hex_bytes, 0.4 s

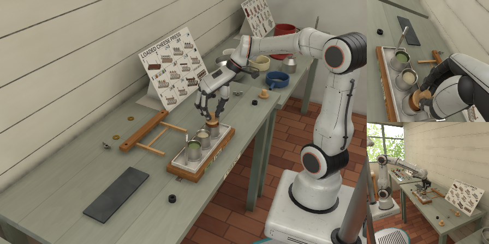R 117 793 1225, 0 100 0, -97 0 -23, 15, tips 21 49 177, 34 85 178, 9 85 178, -14 61 80, -31 59 73. Camera 1772, 0 56 83, 100 0 0

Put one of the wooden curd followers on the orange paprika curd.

7FB7DC8617D6842800FEE800800800800800800800800800800800800800800800
